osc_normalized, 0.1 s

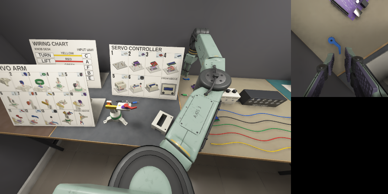R 877 -228 59, 1 0 -100, -78 62 0, 22. Base. Camera 234 8 479, 66 7 -75, 10 -99 0

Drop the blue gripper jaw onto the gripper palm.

[0.003, 0.000, -0.029, 0.000, 0.000, 0.000, 0.63, 0.000, 0.000, 0.000]
